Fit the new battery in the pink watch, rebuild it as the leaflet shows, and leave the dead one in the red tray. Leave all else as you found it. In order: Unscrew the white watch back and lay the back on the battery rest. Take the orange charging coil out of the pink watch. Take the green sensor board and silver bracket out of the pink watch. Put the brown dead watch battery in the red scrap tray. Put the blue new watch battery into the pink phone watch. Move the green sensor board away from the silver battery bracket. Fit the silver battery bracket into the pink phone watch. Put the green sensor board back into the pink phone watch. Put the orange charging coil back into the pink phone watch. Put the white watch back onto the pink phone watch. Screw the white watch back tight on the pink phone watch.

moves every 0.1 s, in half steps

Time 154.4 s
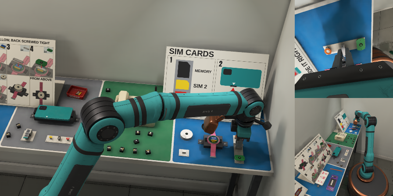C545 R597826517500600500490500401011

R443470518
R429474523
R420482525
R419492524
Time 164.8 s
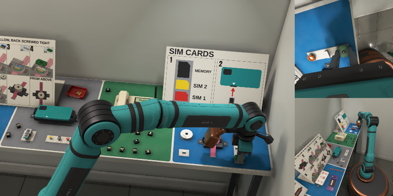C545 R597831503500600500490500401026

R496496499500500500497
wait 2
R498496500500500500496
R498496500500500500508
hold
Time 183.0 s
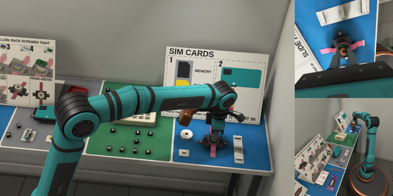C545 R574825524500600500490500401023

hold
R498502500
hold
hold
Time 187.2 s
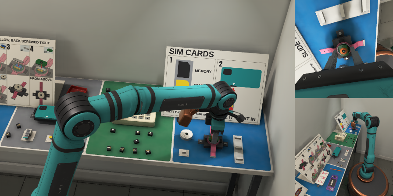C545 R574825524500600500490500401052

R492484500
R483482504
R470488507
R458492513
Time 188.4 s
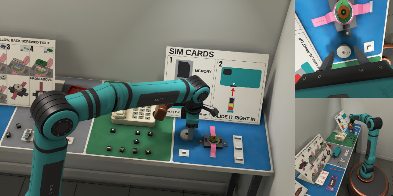C545 R549827532500600500489500401062

R475530509
R485524505
R492514500
R496506499
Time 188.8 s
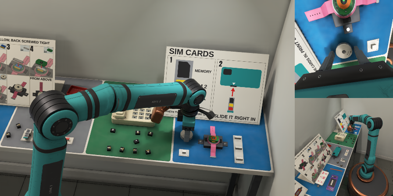C545 R547831533500600500490500401062

hold
hold
hold
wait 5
R498500500500500500497
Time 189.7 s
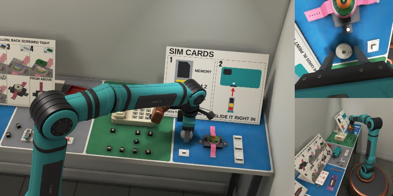C545 R547832533500600500490500401061

R498502500500500500496
R498502500500500500496
R498502500
hold
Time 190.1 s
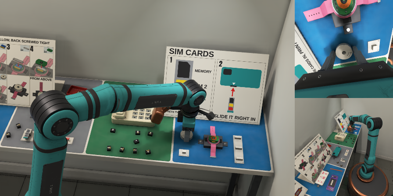C545 R547832533500600500490500401055

hold
hold
R496498499500500498497
hold
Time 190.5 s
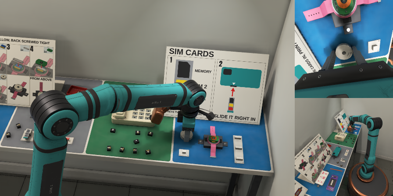C545 R547833533500600500490500401052

R496496499500500500497
hold
R498498500500500500497
hold
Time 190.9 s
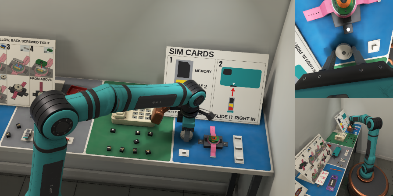C545 R547833533500600500490500401050

hold
R498496498
hold
hold
R498496500500500500497
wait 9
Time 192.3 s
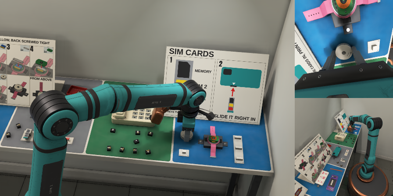C545 R547832533500600500490500401050

R498496500500500500493
R498492500
R498488500
R498484500
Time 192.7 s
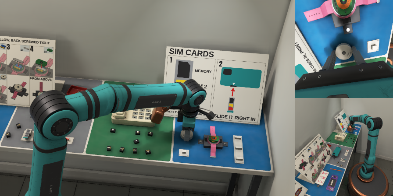C545 R547831533500600500490500401049

R498482500500508500500
R500480498500516500500
R503476497500528498500
R505474495500536498500
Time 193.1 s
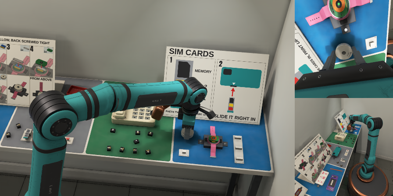C545 R548828532500600500479500402049

R505474495500542500500
R508478494500544500500
R512482494500544500500
R513482495500544498500
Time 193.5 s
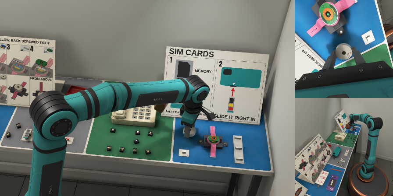C545 R550825532500600500454500411049

R513484495500544500500
R514486493500546500500
R514488493500546500500
R516488493500544498500
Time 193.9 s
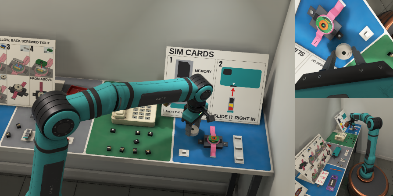C545 R553823531500600500432500427049

R516488493500544498500
R516490493500544498500
R518492494500544500500
R518492494500544500500
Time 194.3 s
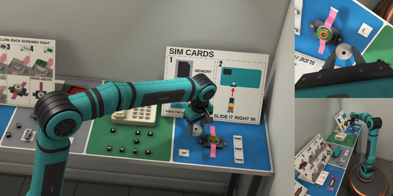C545 R556822530500600500415500448049

R518492492500544500500
R516494491500546498500
R516494491500546498500
R516496493500544498500
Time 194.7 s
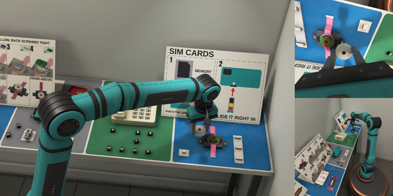C545 R560821528500600500404500473049

R516496493500544500500
R516498493500544500500
R518498494500544500500
R518498494500544498500
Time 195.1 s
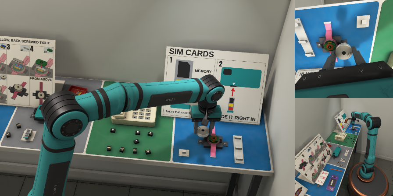C545 R563821527500600500400500499049

R518498492500546498500
R518496492500546498500
R518496492500544500500
R518496494500544500500
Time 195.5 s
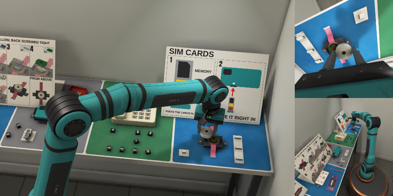C545 R567821526500600500404500526049

R516498493500544500500
R516498493500546500500
R516498493500544500500
R516498493500544498500
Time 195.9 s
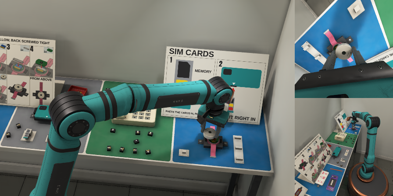C545 R570821525500600500414500551049

R514498493500544498500
R512500492500546498500
R512502492500546500500
R510506494500544500500
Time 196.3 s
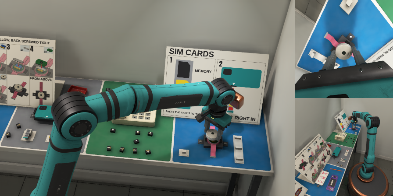C545 R572822524500600500429500570049

R508508494500536500500
R505508495500528500500
hold
R500500498500508500500
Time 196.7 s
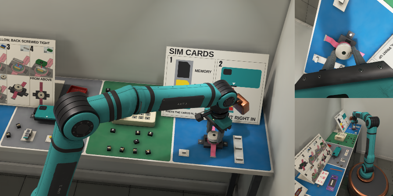C545 R574824523500600500443500582049

hold
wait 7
R498498500
R496500499
R496502499
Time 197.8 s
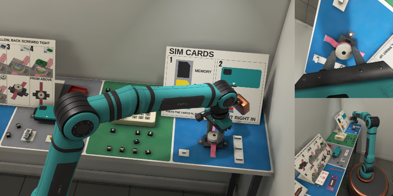C545 R574824523500600500444500583049

R496504499
R498504500
R498506500
R498504500
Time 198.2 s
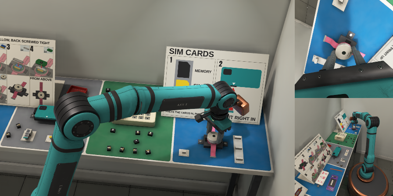C545 R574825523500600500444500583049

R498504500
hold
hold
hold
hold
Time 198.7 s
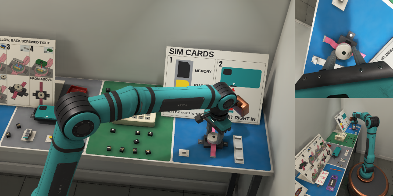C545 R574826523500600500444500583049

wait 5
R498498500
hold
R498500500
R496500499
R496502499
R496500499500500500504
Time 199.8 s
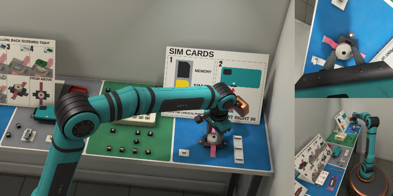C545 R574827523500600500444500583049

R496500499
hold
R496500499
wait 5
R496500499500500500500
hold
R496500499500504500500
R496500499500508500500
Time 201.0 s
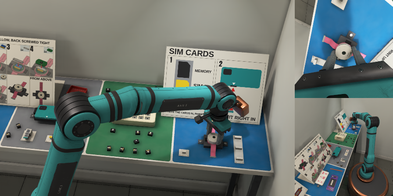C545 R574827523500600500444500583049

R496500499500516500500
R496500499500524500500
R496500499500532500500
R496500499500538500500
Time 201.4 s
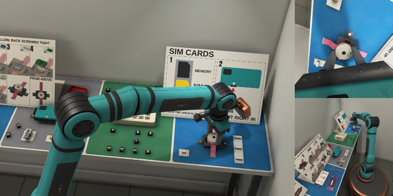C545 R574827523501600500455501589049

R496500499500544500500
R496500499502546500500
R496502499502548500500
R496502499502548500500
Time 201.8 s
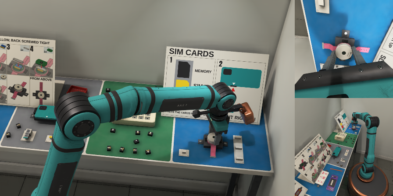C545 R574827523501600499480501598049

R496502499502548500500
R496502499502546500500
R496502499502546500500
R496502499502546500500
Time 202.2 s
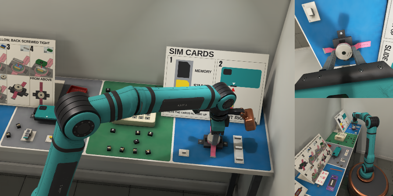C545 R574827523500600499508501600049

R496500499502548500500
R496500499502548500500
R496500499502548500500
R496500499502546500500
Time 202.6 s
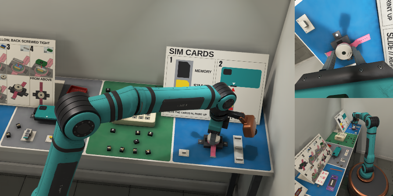C545 R574827523500600500532500595049

R496500499502546500500
R496500499500548500500
R496500499500548500500
R496500499500548500500
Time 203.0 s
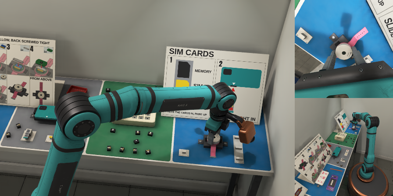C545 R574827523500600500560500580049

R496500499500546500500
R496500499500546500500
R496500499500548500500
R498500500500548500500
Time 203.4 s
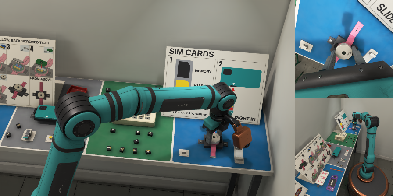C545 R574827523500600500579500561049

R498500500500548500500
R498500500500546500500
R498500500500546500500
R498500500500548500500
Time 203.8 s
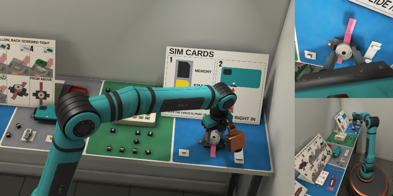C545 R574827523500600500593500536049

R498500500500548500500
R498500500500548500500
R498500500500546500500
R498500500500546500500
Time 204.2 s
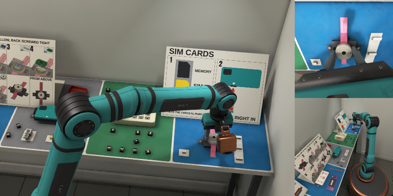C545 R574827523500600500599500512049

R498500500500548500500
R498500500500548500500
R498500500500548500500
R498500500500546500500
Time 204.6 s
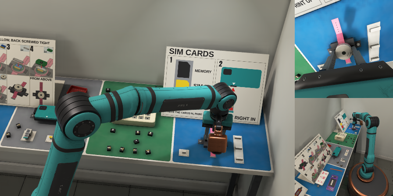C545 R573827523500600500598500481049

R498500500500546498500
R498500500500542498500
R498500500500536500500
R498500500500528500500
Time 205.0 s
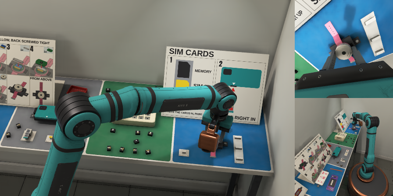C545 R573827524500600500590500457049

R498500500500518500500
hold
hold
hold
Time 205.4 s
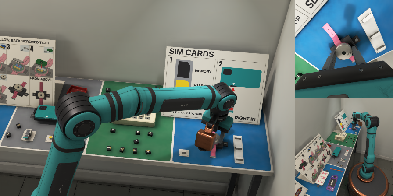C545 R573827524500600500587500450049

hold
hold
hold
hold
hold
R498498500
R497496497
R497494497
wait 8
R497496497500502500514
R497498497500502500513
hold
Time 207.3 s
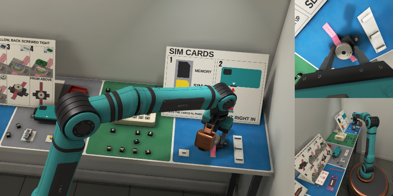C545 R573827523500600500587500450063

hold
R498498500500496500500
R498496500500478500500
R498496500500452498500
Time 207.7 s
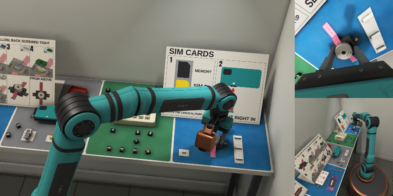C545 R573827523499600500588501453062

R498496500500418498500
R498496500500392498500
R498498500500376500500
R498498500500368500500
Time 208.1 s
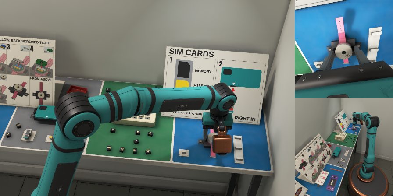C545 R574827523500600500600500508062

R498498500500366500500
R498496500500366498500
R498496502500368498500
R498496502500368498500
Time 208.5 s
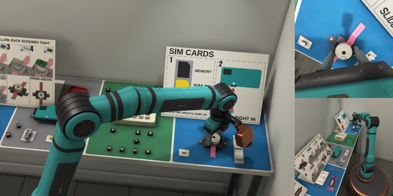C545 R574827523499600500564500577062

R496496499500368498500
R497496497500366498500
R497496497500366500500
R498498500500366500500
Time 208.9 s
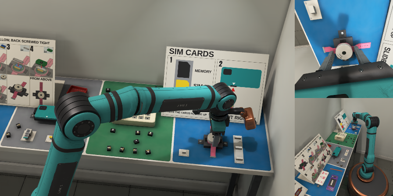C545 R574827523500600500489500599062

R498498500500368500500
R498498500502374500500
R498496500502412500500
R498496500502454500500
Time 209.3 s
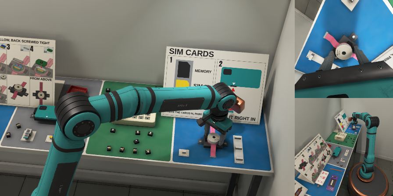C545 R574827523500600500425500567062

hold
hold
hold
hold
R498498500500456500500
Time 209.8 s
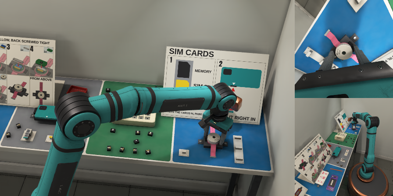C545 R574827523500600500421500562062

R498498500500412500500
R498498500500378500500
R498496500500370498500
R498496500500368500500
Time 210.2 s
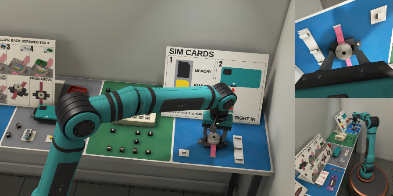C545 R574827524500600500400500506062

R498496498500366500500
R498498498500366500500
R498498500500366500500
R496498499500368500500
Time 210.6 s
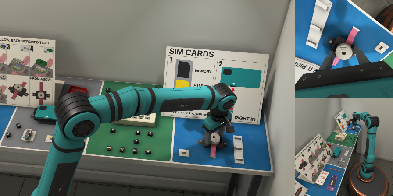C545 R574827524500600500426501432062

R496498499500372500500
R498496500500390500500
R498496500498414500500
R498496500498448500500
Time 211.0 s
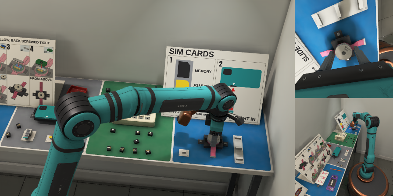C545 R574827524500600501480501402062

hold
R498498500500492500500
hold
hold
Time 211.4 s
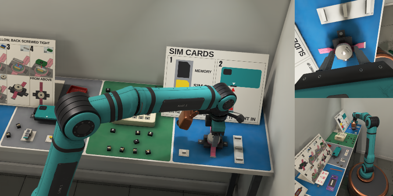C545 R574827524500600500497500400062

hold
R496496499500502500493
hold
R498496500500500500493
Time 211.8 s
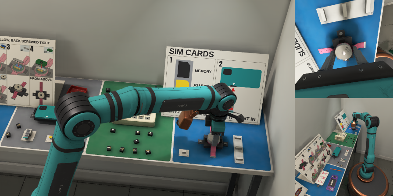C545 R573827524500600500496500400055

hold
R498496500500500500493
hold
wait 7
R498498500500512500500
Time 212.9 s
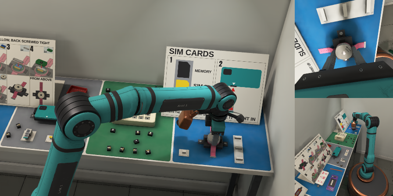C545 R573827524500600500496500400050

R498498500500524500500
R498498500500542500500
R498498500500558500500
R498498500500584500500
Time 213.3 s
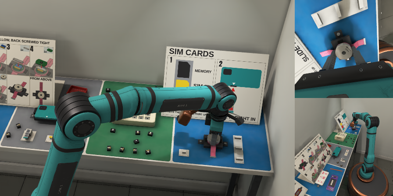C545 R574827524500600500475500403050

R498498500500606500500
R498498498500622500500
R498500498500628500500
R498498498500630500500
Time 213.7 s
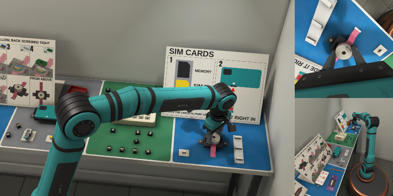C545 R574827524500600500420500440050

R498498498500630500500
R498498498500630500500
R498498498500630500500
R498498498500630500500
